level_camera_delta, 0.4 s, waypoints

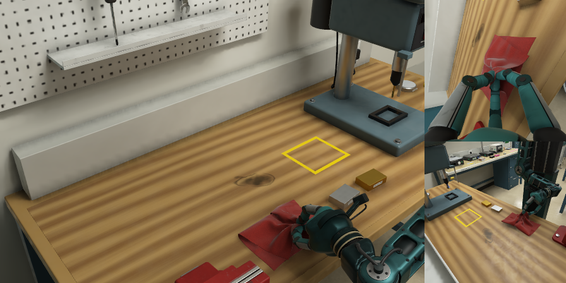R 190 704 751, -31 56 77, 21 83 -52, 0, tips 0 -5 153, 8 5 152, -8 4 151. Camera 760, -1 54 84, 100 1 0

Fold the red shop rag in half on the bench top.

R504524496492478496546t500534474i464479464m536479465
